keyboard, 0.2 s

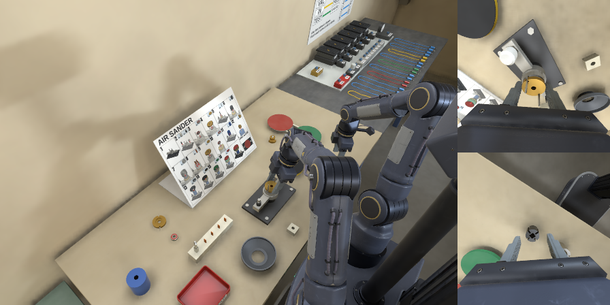R 445 907 863, 0 100 0, -8 0 -100, 55. L 155 876 684, -28 96 -6, 23 0 -97, 49. Base. Camera 969, -1 72 70, 100 1 0

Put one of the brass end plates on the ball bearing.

R> x1 L> d1 f4 x11
